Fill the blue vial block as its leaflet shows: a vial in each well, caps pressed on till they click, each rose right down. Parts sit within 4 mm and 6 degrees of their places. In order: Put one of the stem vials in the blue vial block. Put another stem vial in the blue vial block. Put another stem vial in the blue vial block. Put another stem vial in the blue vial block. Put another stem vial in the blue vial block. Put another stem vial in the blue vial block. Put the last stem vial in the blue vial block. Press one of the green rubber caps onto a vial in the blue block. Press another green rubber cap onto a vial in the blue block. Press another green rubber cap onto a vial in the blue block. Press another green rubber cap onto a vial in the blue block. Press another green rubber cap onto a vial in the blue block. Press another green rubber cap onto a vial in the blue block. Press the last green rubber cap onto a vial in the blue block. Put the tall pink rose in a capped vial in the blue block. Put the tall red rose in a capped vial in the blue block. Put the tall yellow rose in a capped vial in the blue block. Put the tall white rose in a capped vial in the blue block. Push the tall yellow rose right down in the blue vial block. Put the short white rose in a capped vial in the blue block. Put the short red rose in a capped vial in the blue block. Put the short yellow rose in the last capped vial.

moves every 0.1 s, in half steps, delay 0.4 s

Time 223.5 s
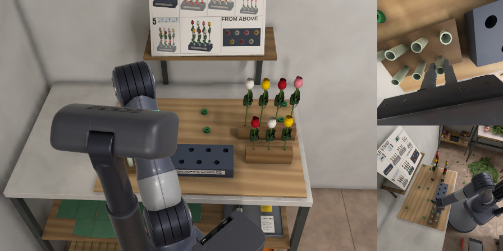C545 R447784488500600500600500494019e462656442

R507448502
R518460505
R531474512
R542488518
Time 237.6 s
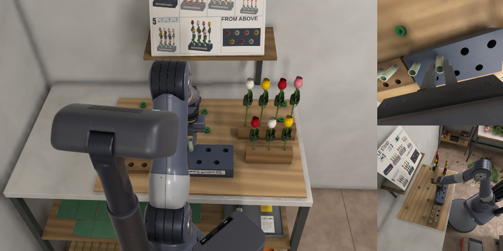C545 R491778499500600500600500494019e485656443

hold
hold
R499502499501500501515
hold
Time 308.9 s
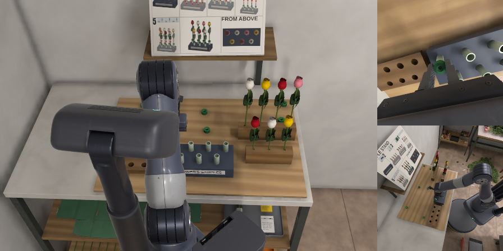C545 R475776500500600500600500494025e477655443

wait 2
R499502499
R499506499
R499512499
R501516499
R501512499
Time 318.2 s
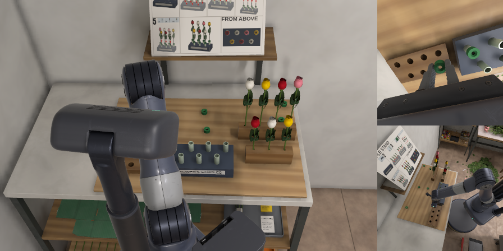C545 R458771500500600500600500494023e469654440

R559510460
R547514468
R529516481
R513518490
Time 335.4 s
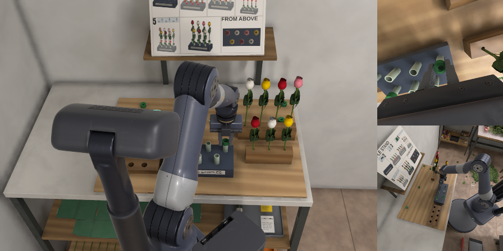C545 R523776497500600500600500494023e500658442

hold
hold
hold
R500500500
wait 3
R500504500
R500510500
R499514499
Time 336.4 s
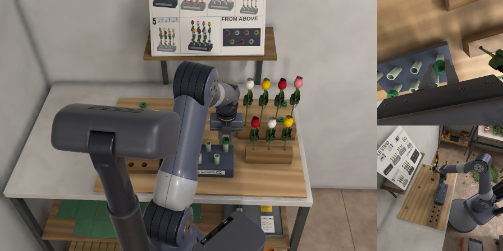C545 R523775497500600500600500494023e500657441

R499518499
R499518499
R500512500
R499504499
R499504499
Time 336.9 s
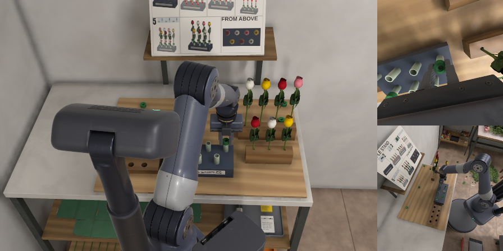C545 R523777497500600500600500494023e500658442

hold
hold
R500504500500500500519
hold
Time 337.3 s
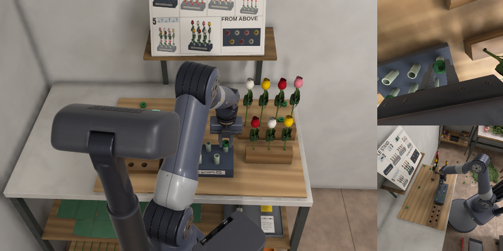C545 R523779497500600500600500494023e501659444

hold
hold
hold
hold
R500496497
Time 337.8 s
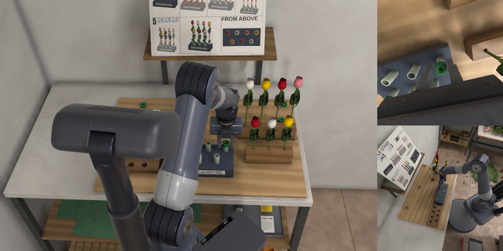C545 R523780497500600500600500494041e501659444

R500488497
R499476499
R499464499
R499462499
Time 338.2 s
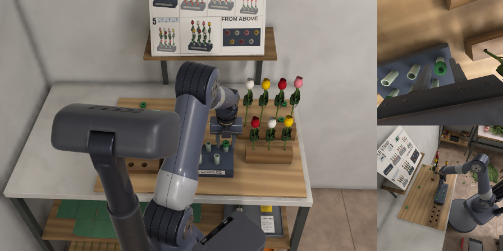C545 R523780497500600500600500494042e501659444

R499470499
R500484500
hold
hold
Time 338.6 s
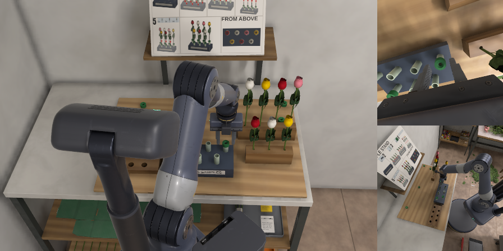C545 R523774497500600500600500494042e500657441

hold
R496500510
R491500525503500500500
R485502548
R481504563506500500500
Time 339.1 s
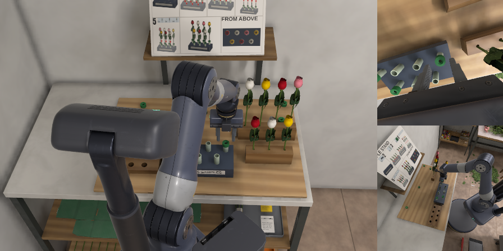C545 R523771497500600500600500494042e499656439

R477504575507500499500
R476504579510500499500
R475510583514500500500
R476518582518500499500
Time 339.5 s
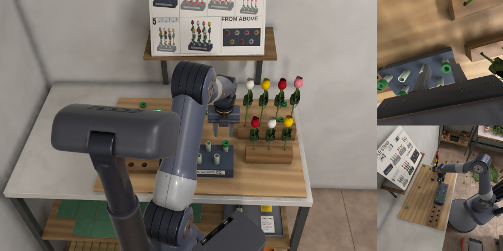C545 R521771505500600502600500494042e498657442

R477524580520500498500
R475526580521500499500
R477526580524500499500
R479524579523500498500
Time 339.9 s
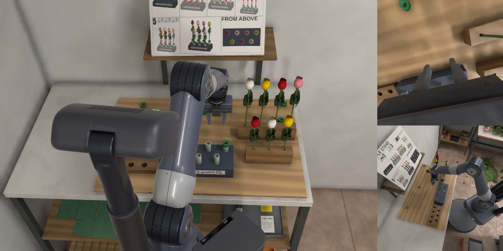C545 R515773522500600510600500494042e496663450

R479524576521500499500
R479528573518500499500
R483538563516500499500
R488544551
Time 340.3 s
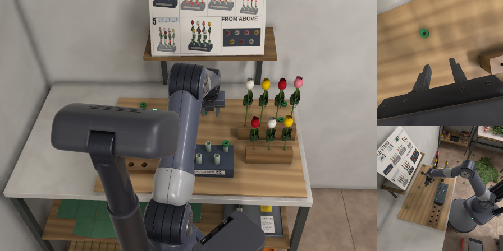C545 R510779540502597526600500494042e494670458

R492538535
R497526520503500500500
R498512507
hold
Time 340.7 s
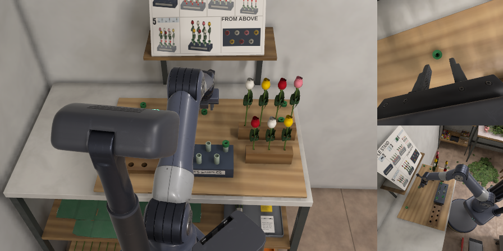C545 R505787555502593536600500494042e492680466

hold
hold
hold
hold
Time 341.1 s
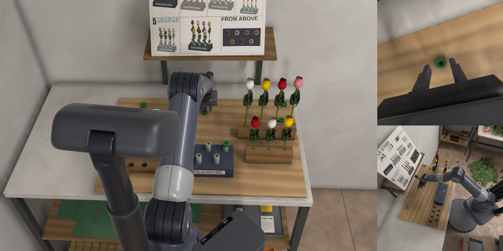C545 R505792559502593537600500494042e492687470

R501496499
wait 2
R500498497
hold
R500500497
R500504500
R500510503
R500518506
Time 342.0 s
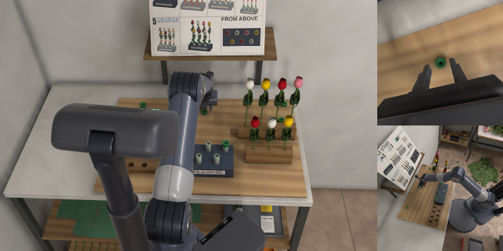C545 R505792559502593538600500494042e492687470

R501522507
R500518506
R500510503
R500504500
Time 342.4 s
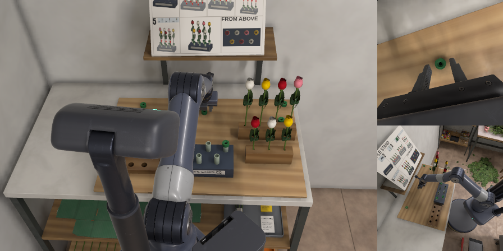C545 R505794560502593537600500494042e492688471

hold
hold
hold
R499498499500500500460
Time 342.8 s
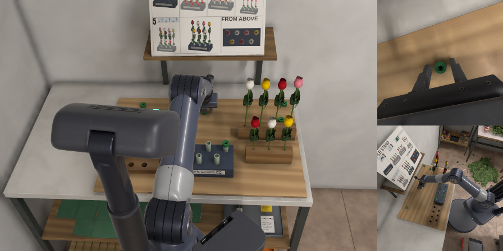C545 R505797561502593538600500494042e492691473

R500498500500500500460
R501498499500500500463
R500498497
hold
hold
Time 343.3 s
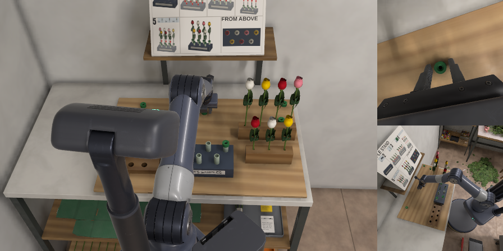C545 R505797561502593538600500494028e492692473

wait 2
R500488494
R500476489
R500458480
R499446470
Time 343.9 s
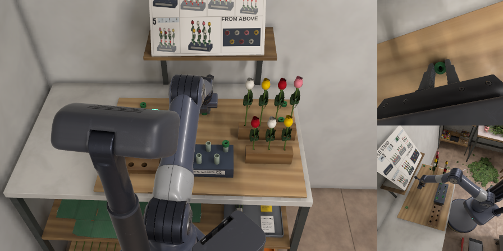C545 R505797561502593537600500494024e492692473

R499446456
R501454443
R501460435
R501464435
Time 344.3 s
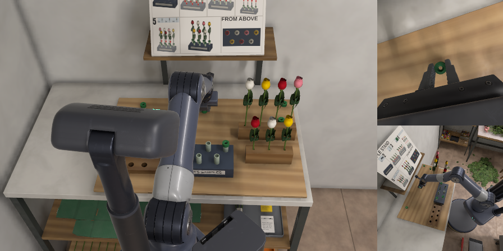C545 R505791558502593538600500494024e492687470

R501466435
R503466434
R503468431
R503470431
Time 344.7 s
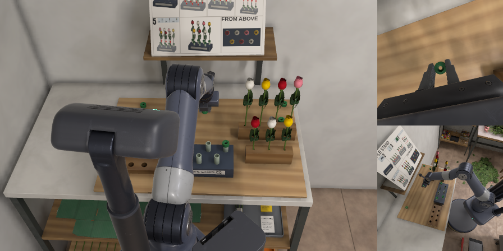C545 R505781546502593538600500494024e492674462

R503468434
R505470436
R503480434
R498488429
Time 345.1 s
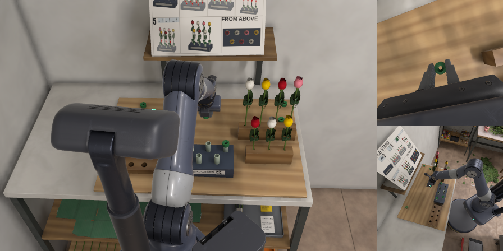C545 R506774531502593538600500494024e492663451

R500496428
R501502429
R498510435
R498514443
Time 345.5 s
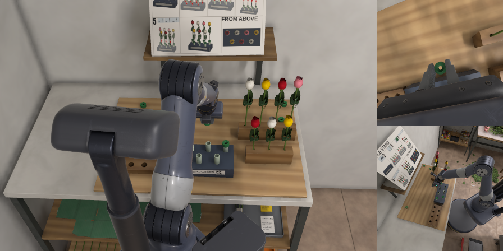C545 R507769517502593538600500494024e491654440

R499518465
R500518486
R500512497
hold
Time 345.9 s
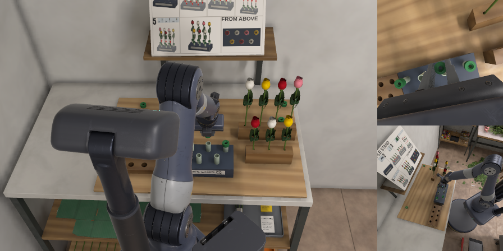C545 R507770502502593538600500494024e491649431

hold
hold
hold
hold
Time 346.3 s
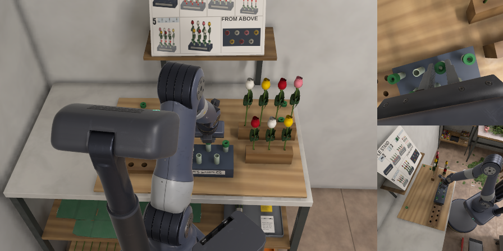C545 R508773499502593538600500494024e491650431

R499500501
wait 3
R500504500
R501508499
R501508499
R500508500
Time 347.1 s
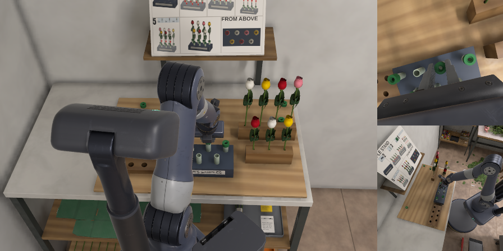C545 R507773499502593538600500494024e491650431

R500508500
R500508500
R499508499
R499508499
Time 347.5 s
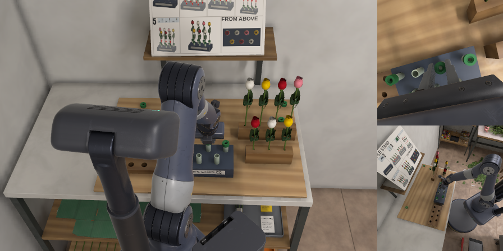C545 R508775499502593538600500494024e492650432

hold
R501502499
hold
hold
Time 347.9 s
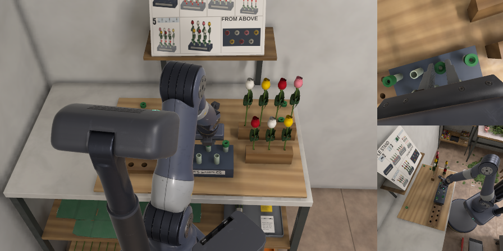C545 R507777499502593537600500494024e492651434

R500500500
hold
R500502500
R499504499
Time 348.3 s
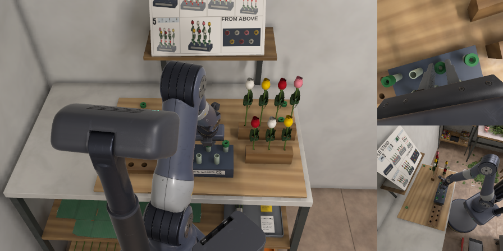C545 R508777499502593538600500494024e493651435

R499508499
R499512499
R499514499
R499516499
hold
